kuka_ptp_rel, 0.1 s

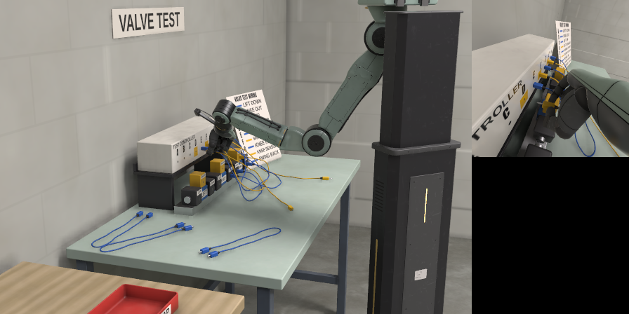R joints -54 24 87 -43 -93 98, 565 420 170, 33 26 -91, 70 -72 5, 1, tips 20 41 128, 25 69 132, 8 55 76, -13 52 67. Torso joints 733. Base. Camera -1643 1250 748, 89 -38 -24, -39 -92 -1

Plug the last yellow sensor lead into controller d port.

PTP_REL {A1 0.01, A2 0.42, A3 -0.93, A4 0.02, A5 0.38, A6 0.34}
GRIP(0.0)
